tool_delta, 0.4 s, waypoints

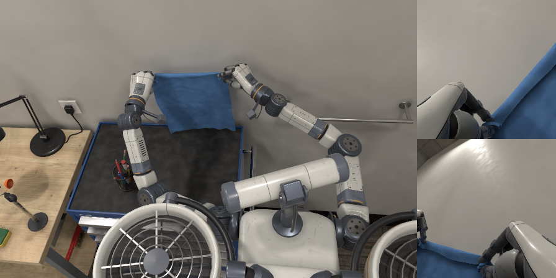R -32 856 918, -76 38 53, -20 -91 37, 0, tips 8 38 124, 18 49 125, 6 45 62, -10 43 56, -22 42 51. L -278 871 945, 9 53 84, -23 83 -50, 0, tips 11 -39 124, 18 -50 125, 6 -45 63, -10 -43 56, -22 -42 51. Camera 1239, -7 80 60, 100 9 0

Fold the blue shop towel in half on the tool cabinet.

R541423492512508506500t511529488i505474486m500500500r500500500l501499500 L517582475492510500501t507473488i504526487m500500501r500500500l500500500
